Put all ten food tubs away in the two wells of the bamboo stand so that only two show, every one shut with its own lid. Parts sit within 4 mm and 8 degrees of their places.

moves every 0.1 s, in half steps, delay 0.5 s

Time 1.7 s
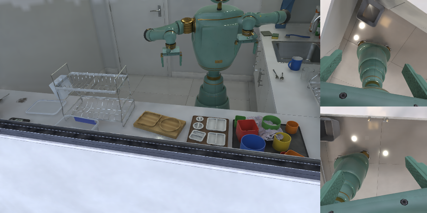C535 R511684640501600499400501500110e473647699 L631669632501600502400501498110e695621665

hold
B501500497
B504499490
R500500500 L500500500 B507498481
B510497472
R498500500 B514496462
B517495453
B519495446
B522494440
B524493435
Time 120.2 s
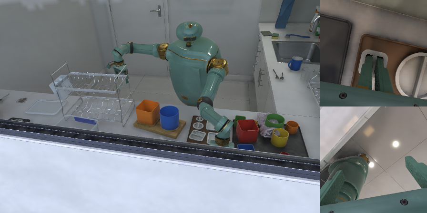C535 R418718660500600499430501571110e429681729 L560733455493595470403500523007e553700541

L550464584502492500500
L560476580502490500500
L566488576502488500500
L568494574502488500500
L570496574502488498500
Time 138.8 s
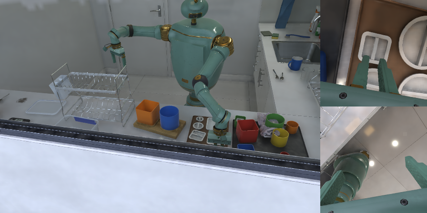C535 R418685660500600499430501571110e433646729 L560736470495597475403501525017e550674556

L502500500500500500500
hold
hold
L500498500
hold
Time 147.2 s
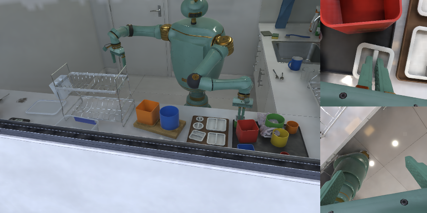C535 R418686661500600499430501571110e433646729 L608735545492596474405501531007e541674565

L502506500
R502498498 L502498500
L502490502
L502482502
L500480500
L500482500
L502486498
L502490500
hold
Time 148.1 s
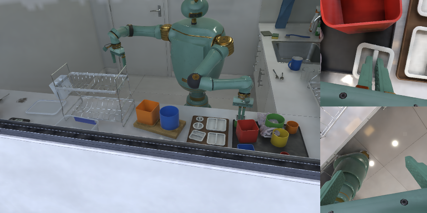C535 R418685660500600499430501571110e433646729 L609733545492596475405500531007e541674564

hold
L500498500
hold
hold
hold
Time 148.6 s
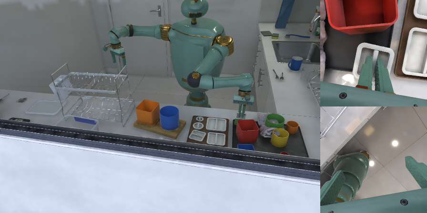C535 R418685660500600499430501571110e433646729 L609730545492596475405500531007e541671563

L500480500
L500458500
L500436500
L500422498
L498432482500496500500
L496450460500494500500
L492474436500494500500
L488490420498490500500
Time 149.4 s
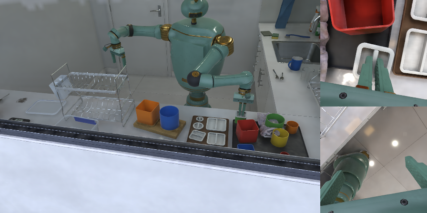C535 R418685660500600499430501571110e433646729 L608723545492597475405500531007e541666561

L486496414498490500500
L486498414498490500500
L486498412498490500500
L486498410498490500500
L486498410498490500500
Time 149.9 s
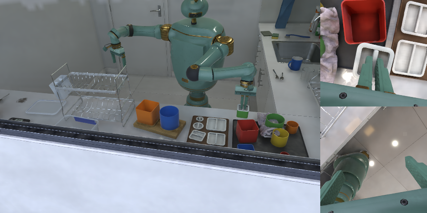C535 R418685661500600499430501571110e433646729 L607710534494597475404500526007e539658560

L484500410498490500500
L484500410498488500500
L484502414498490500500
L486508420498492500500
L486514426
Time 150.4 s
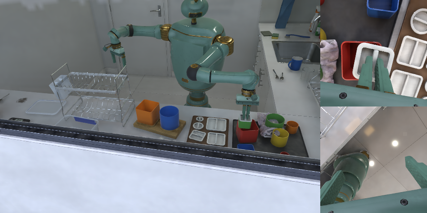C535 R418685661500600499430501571110e433646729 L604710512496597475402501518007e541657559

L488518436
L490518452
L494514466
L496510480
L498506490
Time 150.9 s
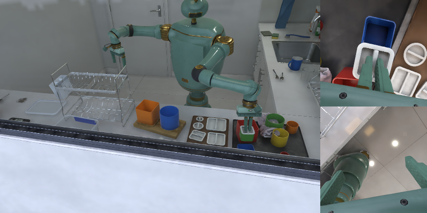C535 R418685660500600499430501571110e433646729 L600710489499597474400501509007e547657553

hold
hold
hold
hold
L500504502
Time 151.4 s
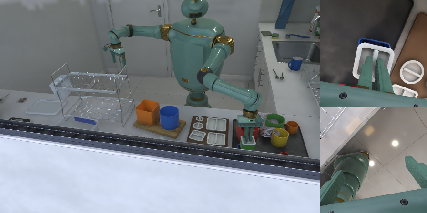C535 R418685660500600499430501571110e433646729 L597715476499597474400501508007e554660550

L502510502
L502518500500498500500
L502524500
L500532502
L500536502
L500534500
